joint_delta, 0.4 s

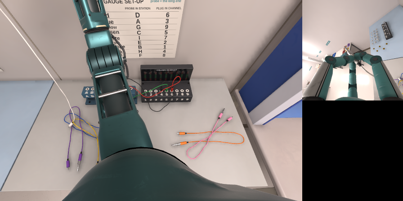R joints -8 82 63 118 -79 136, 510 297 1493, -31 91 -26, 23 -19 -95, 4, tips 0 -4 147, 11 7 151, -12 7 151. Torso joints 673. Base. Camera 100 -14 1556, 55 -11 -83, -20 -98 0

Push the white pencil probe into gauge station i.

R527593420535531498496t500500500i483494491m517494491 B500500500
